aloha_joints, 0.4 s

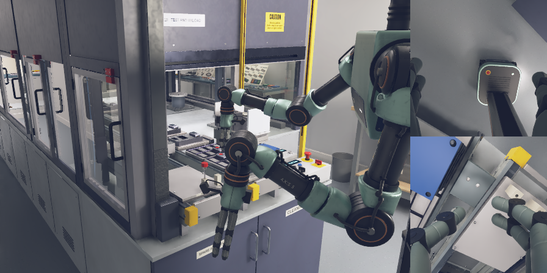R joints 36 27 64 21 -103 -101, 572 -456 314, 0 0 -100, 0 100 0, 31, tips 0 -24 145, 12 23 146, -12 24 146. L joints 2 -2 120 -3 -114 89, 428 230 310, 13 1 -99, 2 -100 0, 126, tips 0 75 145, 12 -74 147, -12 -74 147. Torso joints 931. Base. Camera 278 989 798, 25 -92 -29, -97 -26 0
[0.036, -0.042, 2.094, -0.053, -1.997, 1.560, 1.00, 0.000, 0.075, 0.145, 0.012, -0.074, 0.147, -0.012, -0.074, 0.147, 0.636, 0.464, 1.122, 0.375, -1.794, -1.771, 0.24, 0.000, -0.024, 0.145, 0.012, 0.023, 0.146, -0.012, 0.024, 0.146, 0.931, 0.000, 0.000, 0.000]

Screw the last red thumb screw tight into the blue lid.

[0.036, -0.041, 2.094, -0.051, -1.997, 1.561, 1.00, 0.000, 0.075, 0.145, 0.012, -0.074, 0.147, -0.012, -0.074, 0.147, 0.721, 0.272, 1.062, 0.205, -1.797, -2.019, 0.25, 0.000, -0.025, 0.145, 0.012, 0.024, 0.147, -0.012, 0.024, 0.146, 0.931, 0.000, 0.000, 0.000]
